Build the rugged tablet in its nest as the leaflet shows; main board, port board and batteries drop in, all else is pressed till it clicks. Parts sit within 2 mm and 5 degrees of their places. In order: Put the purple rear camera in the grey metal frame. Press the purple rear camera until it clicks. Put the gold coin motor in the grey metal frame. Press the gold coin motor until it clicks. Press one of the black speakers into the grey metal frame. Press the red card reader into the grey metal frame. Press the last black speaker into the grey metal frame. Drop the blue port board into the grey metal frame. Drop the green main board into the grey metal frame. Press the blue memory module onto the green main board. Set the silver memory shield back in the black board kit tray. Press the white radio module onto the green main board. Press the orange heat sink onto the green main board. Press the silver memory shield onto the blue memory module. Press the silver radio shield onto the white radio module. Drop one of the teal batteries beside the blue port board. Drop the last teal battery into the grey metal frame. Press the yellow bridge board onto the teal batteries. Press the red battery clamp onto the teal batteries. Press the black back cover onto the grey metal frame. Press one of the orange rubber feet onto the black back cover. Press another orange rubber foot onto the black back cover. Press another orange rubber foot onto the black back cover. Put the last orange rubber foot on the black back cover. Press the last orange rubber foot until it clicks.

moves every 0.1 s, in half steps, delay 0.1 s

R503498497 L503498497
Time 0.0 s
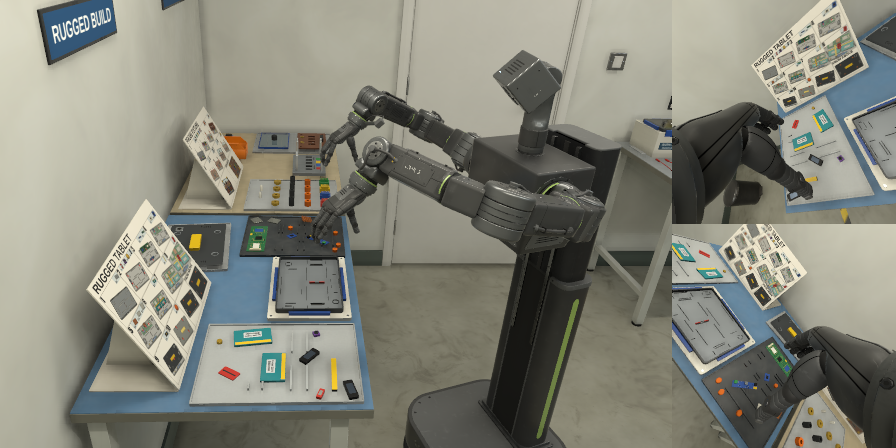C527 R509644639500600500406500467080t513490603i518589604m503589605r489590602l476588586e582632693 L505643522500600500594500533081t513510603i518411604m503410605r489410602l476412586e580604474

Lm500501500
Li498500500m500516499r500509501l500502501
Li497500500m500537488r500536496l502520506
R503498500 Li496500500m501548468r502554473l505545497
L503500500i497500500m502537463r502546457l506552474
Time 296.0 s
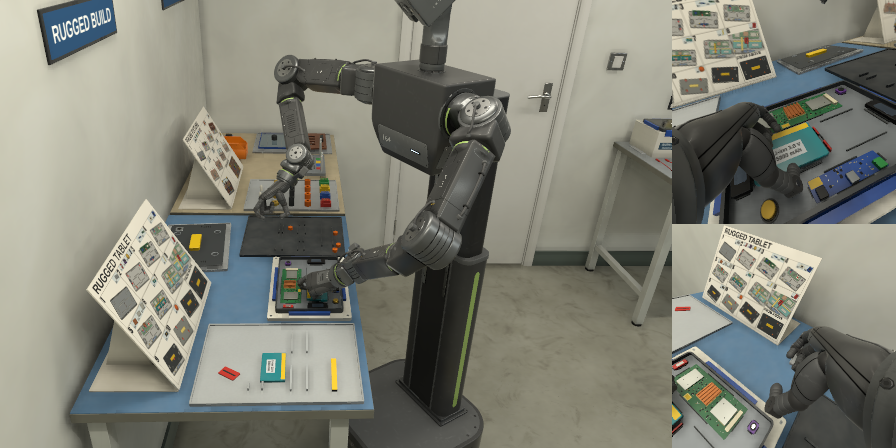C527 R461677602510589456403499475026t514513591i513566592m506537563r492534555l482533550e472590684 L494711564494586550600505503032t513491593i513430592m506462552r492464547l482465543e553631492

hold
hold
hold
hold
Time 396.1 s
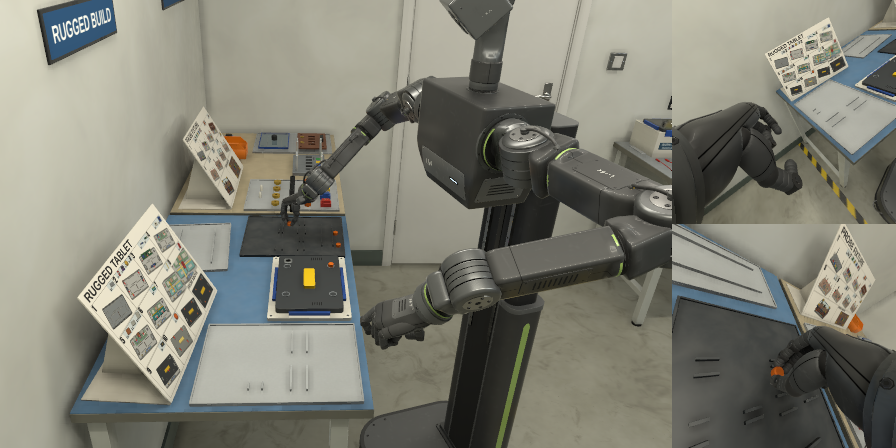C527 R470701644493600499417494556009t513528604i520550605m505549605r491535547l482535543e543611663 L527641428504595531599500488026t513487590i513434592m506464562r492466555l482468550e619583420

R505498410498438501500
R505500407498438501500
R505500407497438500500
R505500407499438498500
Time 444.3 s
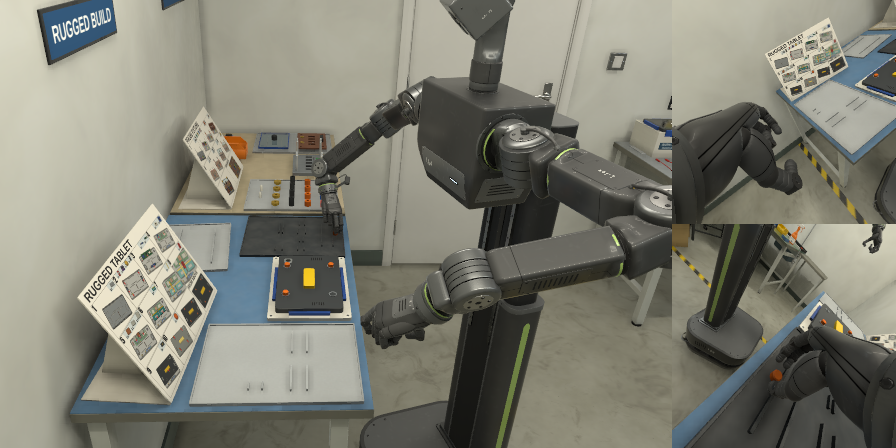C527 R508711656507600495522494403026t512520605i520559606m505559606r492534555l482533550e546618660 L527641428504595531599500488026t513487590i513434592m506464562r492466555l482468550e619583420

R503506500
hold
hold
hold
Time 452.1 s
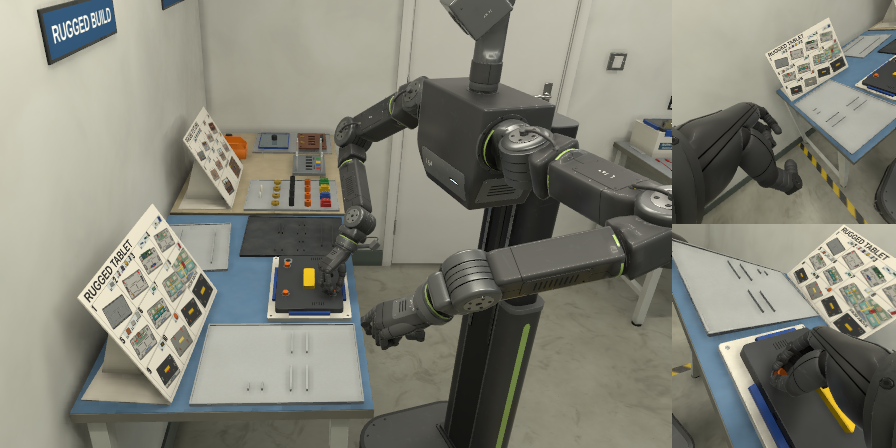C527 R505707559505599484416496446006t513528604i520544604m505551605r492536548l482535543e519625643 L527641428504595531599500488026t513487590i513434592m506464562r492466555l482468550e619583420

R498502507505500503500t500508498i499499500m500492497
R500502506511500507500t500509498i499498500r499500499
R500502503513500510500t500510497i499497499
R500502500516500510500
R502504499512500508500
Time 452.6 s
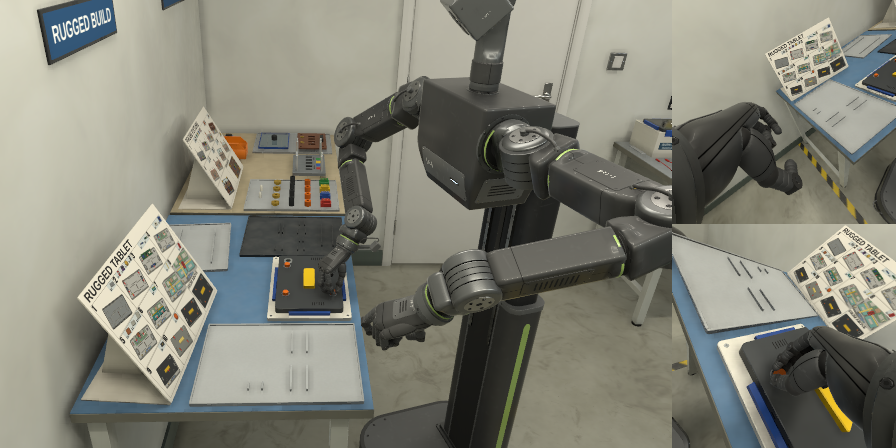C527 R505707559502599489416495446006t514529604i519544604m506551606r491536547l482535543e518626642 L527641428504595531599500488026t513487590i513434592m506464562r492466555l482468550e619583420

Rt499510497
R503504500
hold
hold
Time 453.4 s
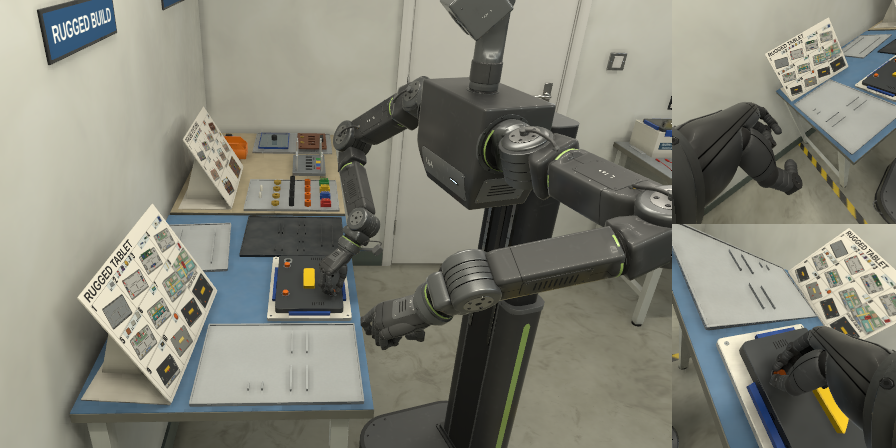C527 R505707559499600493416495446006t514527605i519543604m506550605r491536547l482535543e518628640 L527641428504595531599500488026t513487590i513434592m506464562r492466555l482468550e619583420

R503500503t500499500i500502500m500502500
R503496500t500498500i500503500m500503500e487492498
R503488500t500497500i500503500m500503500e478484492
R502482499t499494500i501511501m500507500r500498502l500499502e459472485
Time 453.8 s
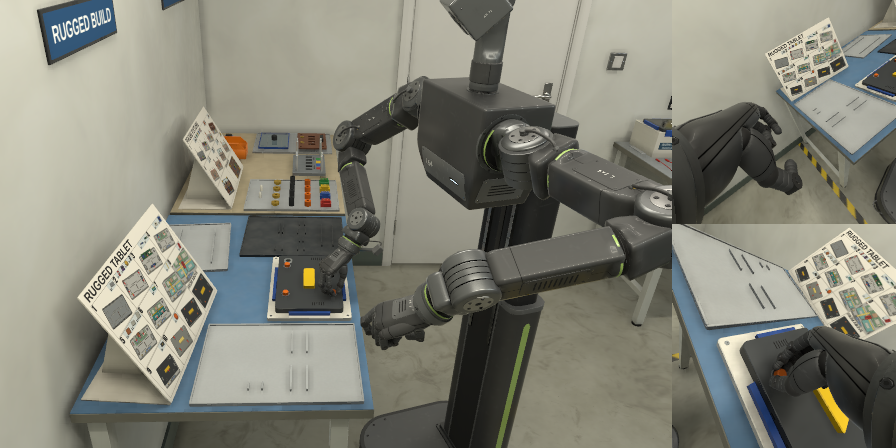C527 R505707559499600493416495446011t514526605i519546604m506553605r491536547l482535543e517627640 L527641428504595531599500488026t513487590i513434592m506464562r492466555l482468550e619583420

R501480502t499496500i500511501m500504500r500499503e449464480
R500484503i500508501l501498505e456468482
R500490506499500498500t499506499i500497500m500497500r500499506l501498506e471476490
R498496507489500491500t500508499i500496500m500495500e487474506
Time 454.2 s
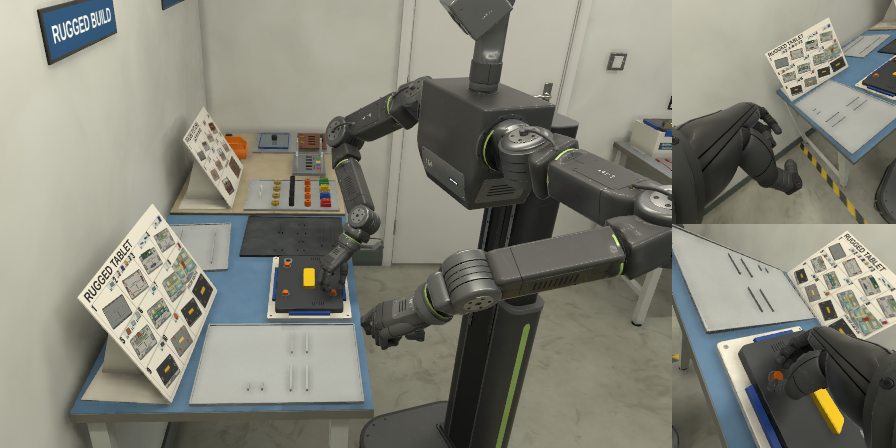C527 R505705559499600493416495446022t513521605i520556605m506557605r491535550l482533546e510622638 L527641428504595531599500488026t513487590i513434592m506464562r492466555l482468550e619583420

R498498513479498478500t500507500i500495500m500495500
R496500517470498470500t500504500i500496500m500495500
R497500518467498467500t500503500i500496500m500495500
R497504515475500477500t500504500i500495500m500495500
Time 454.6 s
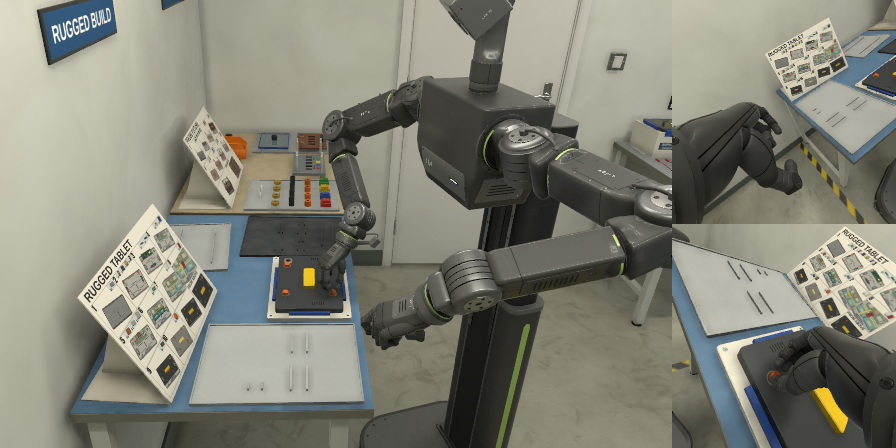C527 R505705560509598483416498446009t513529604i520550605m506551605r491534555l482532550e511618641 L527641428504595531599500488026t513487590i513434592m506464562r492466555l482468550e619582420

R499506508t500504500i500495500m500495500
R501510504492500494500t500504500i500495500m500495500
R504510502t500505500i500495500m500495500
R504510502t500503500i500498500m500498500
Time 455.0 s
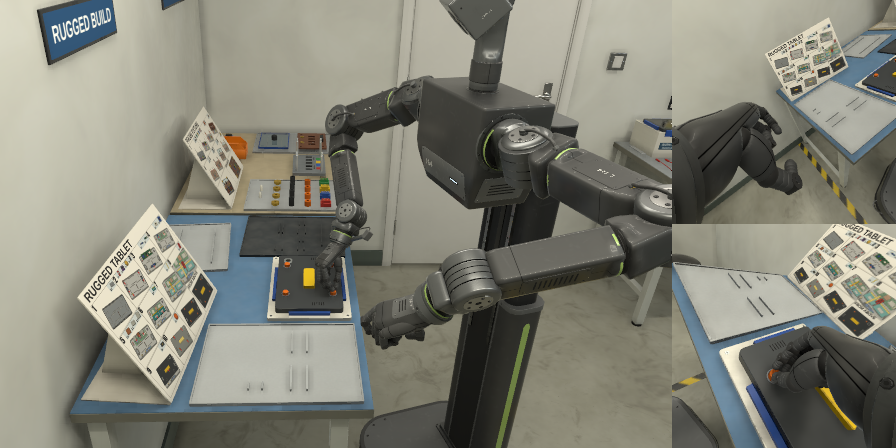C527 R505705560517595474416500446000t513533604i520545605m506546605r491534555l482532550e512617643 L527641428504595531599500488026t513487590i513434592m506464562r492466555l482468550e619582420

Rt500505498i499497499m499497499l500501499
Rt501510496i498494498m499494498r500500498l500500498
Ri499495498l501500498
Rt501507498i499496499m500495499r500500498l501500498
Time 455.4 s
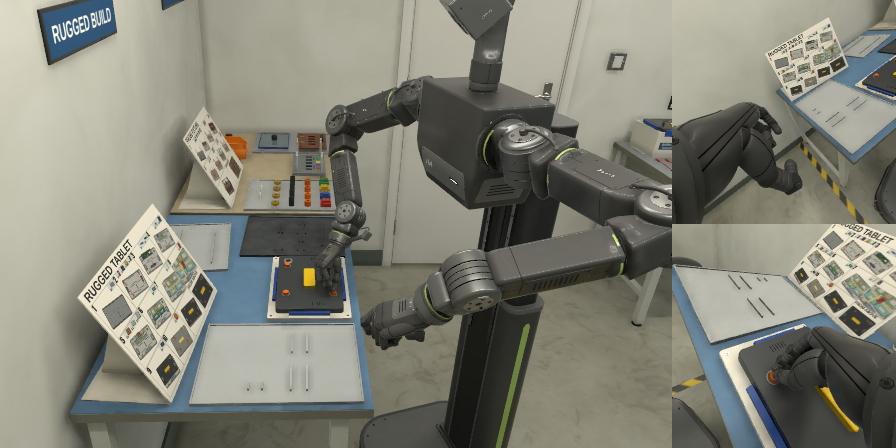C527 R505705560517595474416500446000t512537604i520542605m505546605r491534554l482533549e512617643 L527641428504595531599500488026t513487590i513434592m506464562r492466555l482468550e619582420

Rt501506498m500494498r500500498l501500498
Rt501507497i499496498r500500498l500500498
Rt501508497i498494498m499494498r500500498l500500498
hold
R507502502t501505498i499497498m499496498
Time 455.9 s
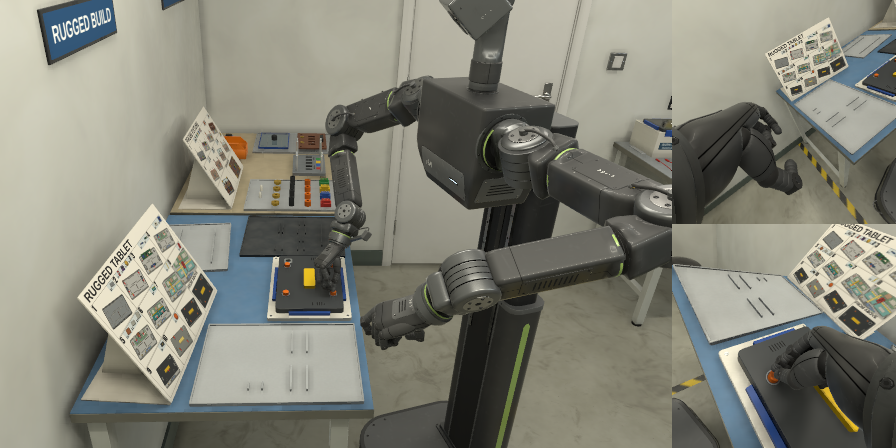C527 R504705560517595474416500446000t512538603i520542606m506545605r491534551l482533546e512617643 L527641428504595531599500488026t513487590i513434592m506464562r492466555l482468550e619582420

R505496503t501498500i501504500m500499500r500500502l500500501
R505492503t501494501i501507501m500502501
R504484502i501506501
R503468503t501491501i500505499m500507500r500500502l500500501e491478505
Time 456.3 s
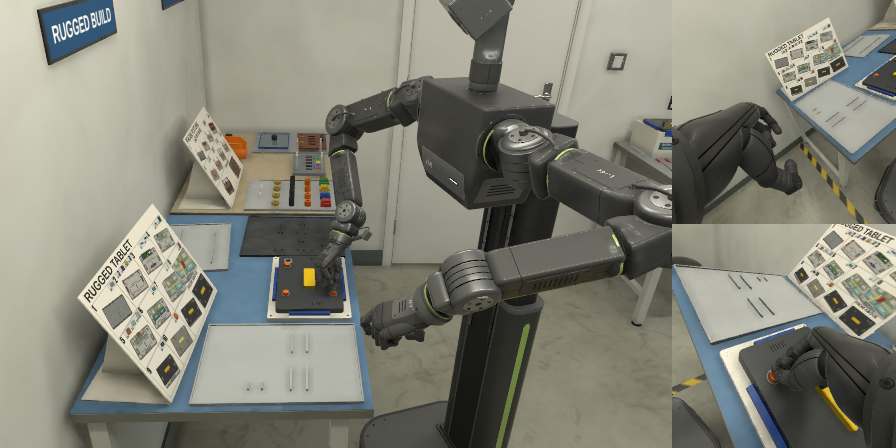C527 R505705560517595474416500446000t512534604i520543606m505546605r491533552l482533547e512616644 L527641428504595531599500488026t513487590i513434592m506464562r492466555l482468550e620582420

R501452504t500487500i500514500m500512500l500500501e480458504
R493432514500502500500t500484500i500518499m500516500r500500502l500500501e467428504
R482416525500504500500t500485500m500514500l501500501e459398504
R466406544500508500500i500511499l501500501e466374513
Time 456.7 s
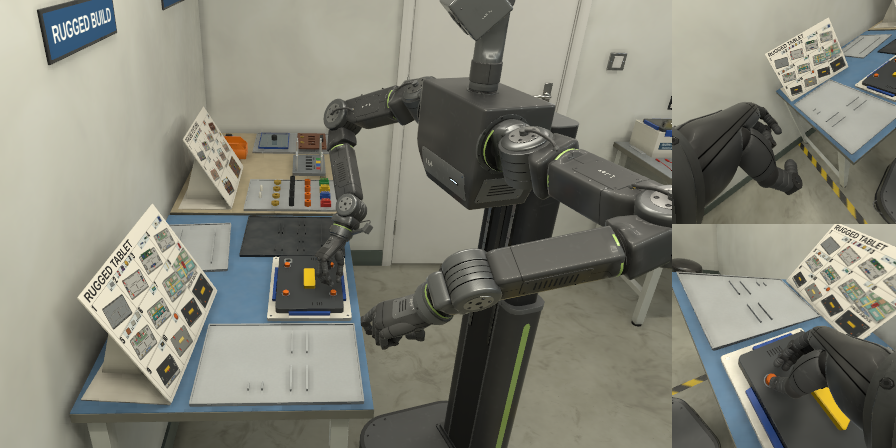C527 R505697561517595474416500446025t513520604i520558606m505559605r491533554l482533548e508607645 L527641428504595531599500488026t513487590i513434592m506464562r492466555l482468550e619582420

R460414552500508500500i500506500r500500501l501500501e486382520
R469438544l500500501
R484466527500504500500l500500501
hold
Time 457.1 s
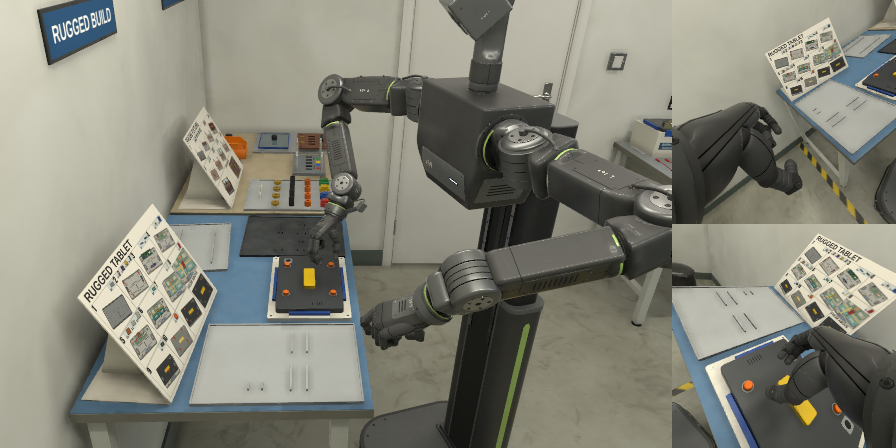C527 R499685568516595473414500449040t513513605i520566605m505565605r492533555l482533549e507593648 L527641428504595531599500488026t513487590i513434592m506464562r492466555l482468550e620582420

hold
hold
hold
hold
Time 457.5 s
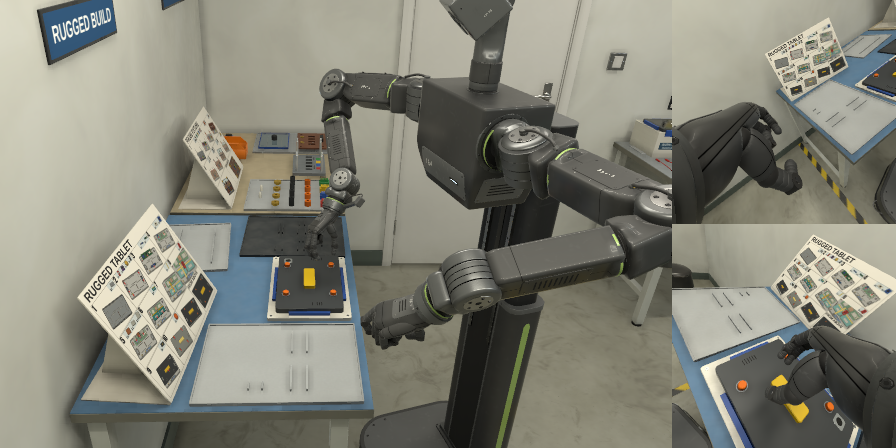C527 R499684568516595473414500449040t513513605i520566606m505565605r492533556l482533550e507592648 L527641428504595531599500488026t513487590i513434592m506464562r492466555l482468550e619582420

hold
hold
hold
hold
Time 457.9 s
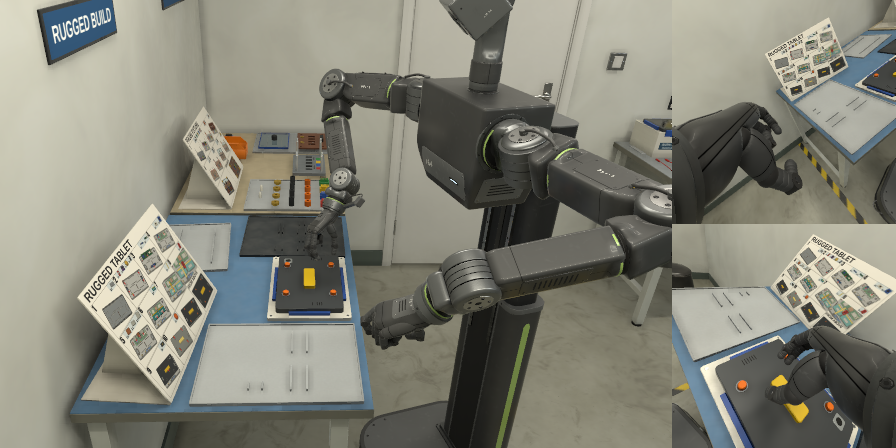C527 R499684569516595473414500449040t513513605i520566606m505565605r492533556l482533550e507592648 L527641428504595531599500488026t513487590i513434592m506464562r492466555l482468550e620582420

hold
hold
hold
hold
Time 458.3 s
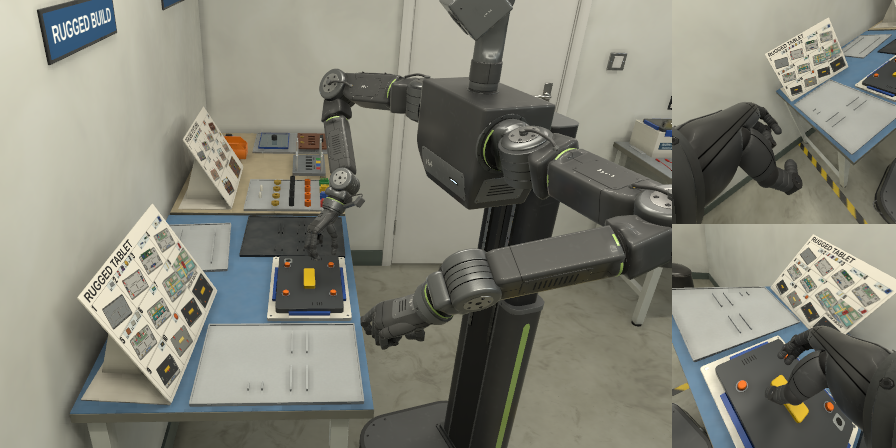C527 R499684569516595473414500449040t513513605i520566606m505565605r492533556l482533550e507592648 L527641428504595531599500488026t513487590i513434592m506464562r492466555l482468550e619582420

done
